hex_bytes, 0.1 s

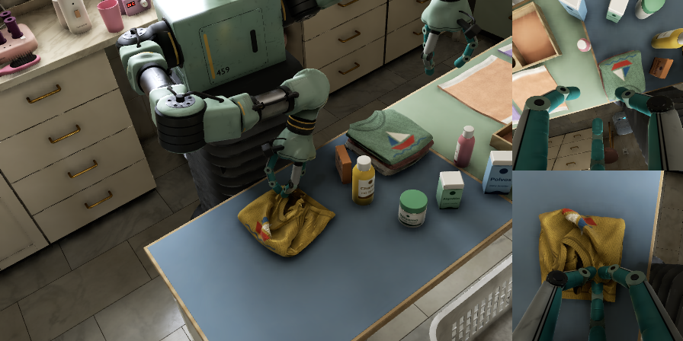R -41 828 775, -32 90 -31, -27 23 93, 3, tips 0 -10 145, 8 4 144, -8 4 144. L 320 636 937, 0 100 0, -70 0 -72, 60, tips 0 38 147, 33 -19 147, -33 -19 147. Base. Camera 1704, -9 70 71, 99 12 0

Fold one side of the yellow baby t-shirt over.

7F18268068007E1807FF780080080080080080080080080080080080080080080093E800800800800800800800800800800800800
